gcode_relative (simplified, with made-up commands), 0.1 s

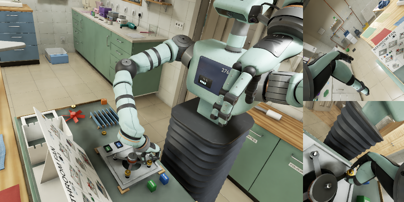R 371 -7 903, 0 1 -100, -95 32 1, 15, tips 13 21 104, 12 59 106, 5 36 62. L 511 269 1368, 0 0 -100, -100 0 0, 81, tips 13 10 103, 18 -89 104, 3 -90 105. Base. Camera 797 367 1512, -62 -60 -51, -75 65 14

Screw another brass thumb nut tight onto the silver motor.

T1 G91 G1 X0.0 Y0.0 Z0.0 A0.1 B0.2 C0.6 S14.7
